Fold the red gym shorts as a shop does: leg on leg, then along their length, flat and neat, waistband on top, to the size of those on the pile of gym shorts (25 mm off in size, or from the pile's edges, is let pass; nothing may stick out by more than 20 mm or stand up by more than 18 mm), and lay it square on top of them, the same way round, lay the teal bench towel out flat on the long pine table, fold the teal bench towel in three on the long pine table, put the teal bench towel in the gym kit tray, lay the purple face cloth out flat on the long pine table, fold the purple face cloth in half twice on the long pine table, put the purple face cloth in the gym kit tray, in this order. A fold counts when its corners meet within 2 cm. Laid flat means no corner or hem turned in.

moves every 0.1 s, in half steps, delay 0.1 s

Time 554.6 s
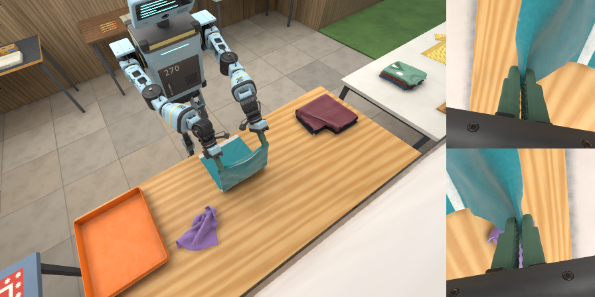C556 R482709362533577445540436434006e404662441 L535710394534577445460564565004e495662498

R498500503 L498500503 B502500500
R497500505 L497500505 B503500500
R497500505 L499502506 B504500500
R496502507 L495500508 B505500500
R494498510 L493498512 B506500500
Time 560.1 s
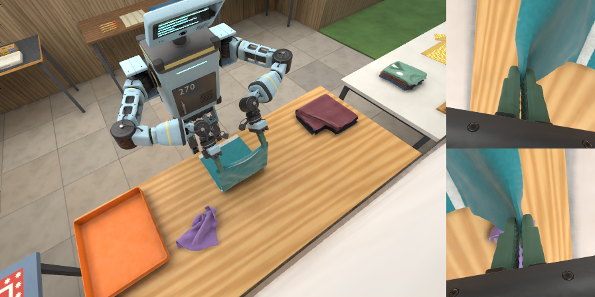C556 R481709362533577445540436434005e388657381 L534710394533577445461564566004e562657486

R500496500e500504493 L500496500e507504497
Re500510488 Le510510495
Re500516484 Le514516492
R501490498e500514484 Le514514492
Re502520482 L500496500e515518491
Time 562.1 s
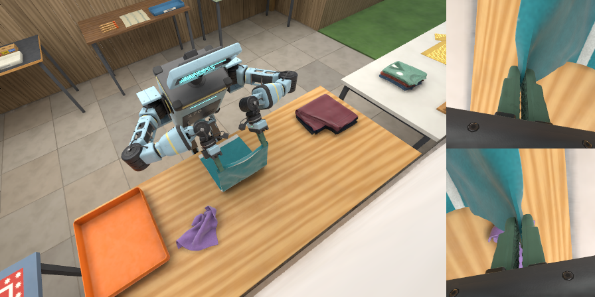C556 R481709362533577445540436434005e392683368 L534710394533577445461564566004e572683476

Re505518499 Le500518493
R500502500e504514498 Le499510497
Re503512499 L500504500e500512496
Re503508499 Le499508497
hold
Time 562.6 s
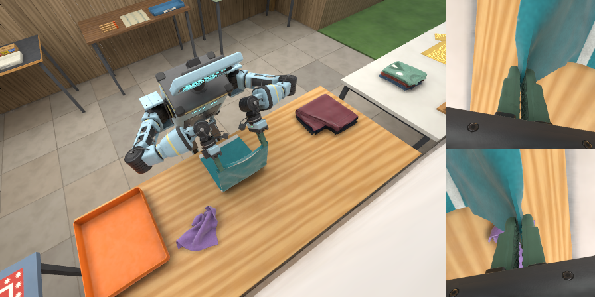C556 R481709362533577445540436435005e393686367 L534710394533576445461564566004e572686475

hold
hold
hold
hold
hold
hold
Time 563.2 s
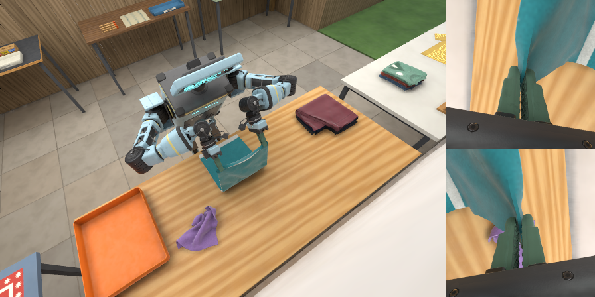C556 R481709362533577445540436435005e393686367 L534710394533576445461564566004e572686475

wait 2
R507512488503500502500 L507512488503500502500
R515522476507500504500 L515522476507500504500
R522532469509500505500 L520532468510500506500
R524536465510500506500 L523536467510500506500
R525538464512500507500 L525540466512500507500
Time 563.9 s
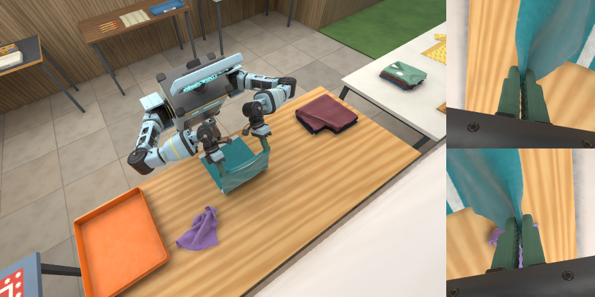C556 R485715356530581450542442431006e396689367 L538716388530581450458558569004e571689472

R525538459512500507500 L526544465512500507500
R525542459512498507500 L526548462512498507500
R526544457513498506500 L527548460514498508500
R526542457512500507500 L527544460514500508500
R526542457514500508500 L527542460514500508500
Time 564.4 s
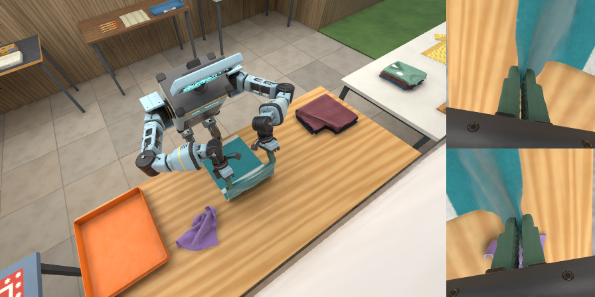C556 R492726345524589460546453425006e404694367 L545728378525589461454546576004e567695466

R524542461514500508500 L523544462514500508500
R521544461512500507500 L520542463511500509500
R519542465510500506500 L520538463512500507500
R517538468510500506500 L522536464512500507500
R517532473510500506500 L520532468510500506500
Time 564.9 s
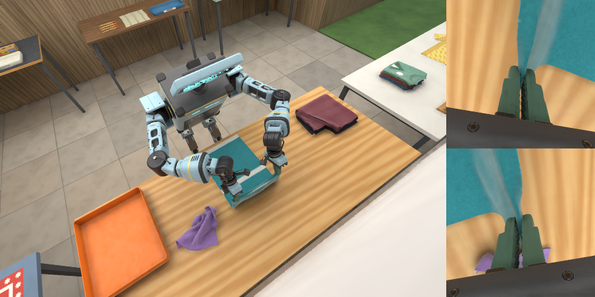C556 R498738335517594471549466420006e414699369 L551739367518594472451533581004e560699457

R516526477509500505500 L516528474507500504500
R511514486 L508516486503500502500
L502506497502500501500
hold
hold
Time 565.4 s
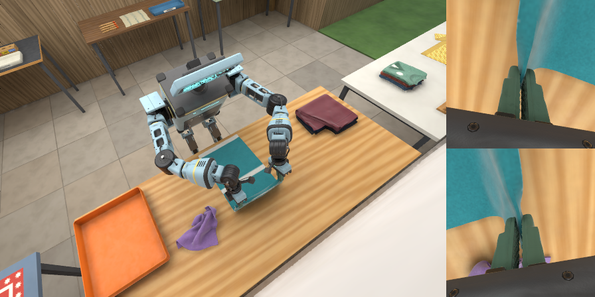C556 R500741331515596475550471419006e420700371 L554743364515596475450529582004e556700454

hold
hold
R500502500
R501502498
hold
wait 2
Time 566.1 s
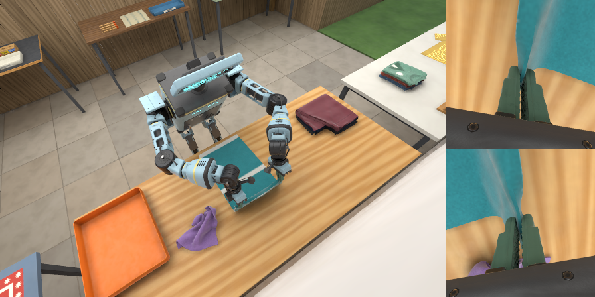C556 R500741331515595475550470419006e420700371 L554743364515596475450529582004e556700454

R499500502
R498500503 L498500503 B502500500
R496500507 L496500507 B504500500
R495500509 L495500509 B506500500
R493502512e484494495 L494500513 B507500500
R491500515 L492500516e513494513 B509499500
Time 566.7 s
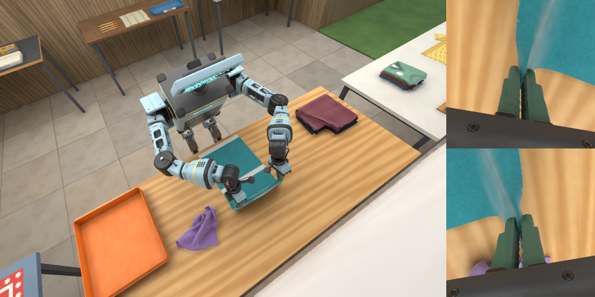C556 R500742331515595474550470419006e419699368 L554742364516596475450530582004e559700453

R490498520 L489500519 B511499500
R487498520 L487500520 B513499500
R486502522 L488502523 B514500500
R487502525502500501500 L487502525 B514500501
R485500528 L483500527 B515499501
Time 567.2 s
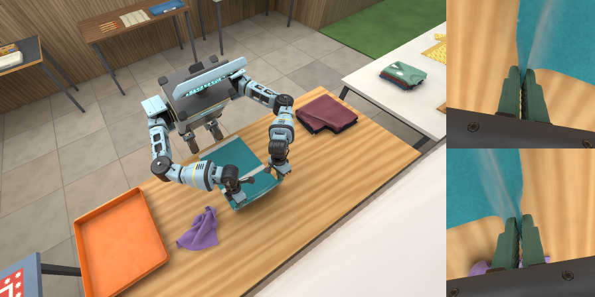C556 R501741331515595475550470419006e417700361 L554742364516595475450530581004e566700452

R484500530 L482500529 B516499500
R482500526 L483500527 B516499500
R484502526 L486502527 B516499500
R485500528 L485500528 B516499500
R485500528 L483500527 B516500500
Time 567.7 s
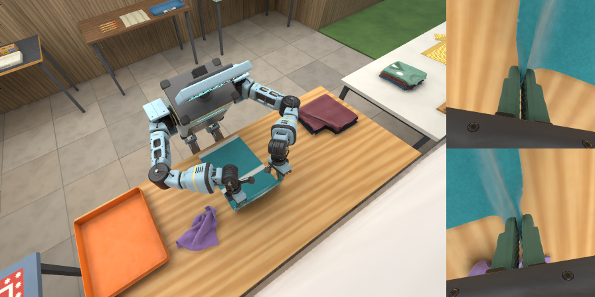C556 R500741331515596475550470419006e416700352 L553742364516595475450530581004e574701448

R484500526 L484502526 B515500501
R487500525 L487500525 B514499501
R488500523 L488500523 B513499500
R486500519 L487500520 B511499500
R490500517 L490500517 B510500500
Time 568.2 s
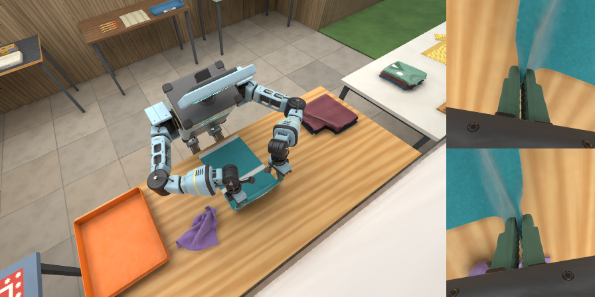C556 R500741331515596475550471419006e416701345 L554743364516596475450530581004e580702446

R492500516 L491498515 B509500500
R494500513 L493500512 B507500500
R495500509e496492500 L496502507502500501500 B505500500
L497500505
R499498502
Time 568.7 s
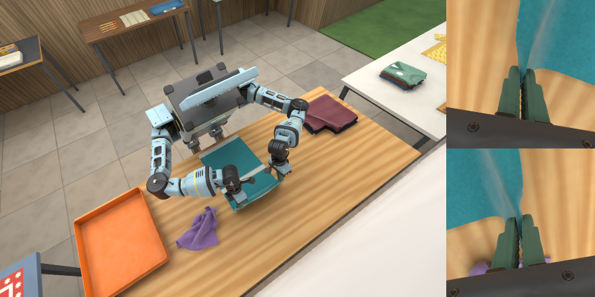C556 R501741331515596475550471419006e416700342 L554743364515596475450529582004e583702444

hold
hold
hold
hold
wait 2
R505508491502500501500 L505508491503500502500
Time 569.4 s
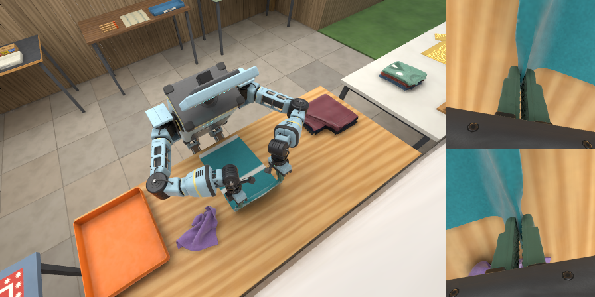C556 R501741331515596475550471419006e416700342 L554743364515596475450529582004e583702444

R512516481505500503500 L510516483505500503500
R514526478507500504500 L513524475507500504500
R512530477507500504500 L514526473507500504500
R513532475509500505500 L514532473509500505500
R516534474509500505500 L514534473509500505500
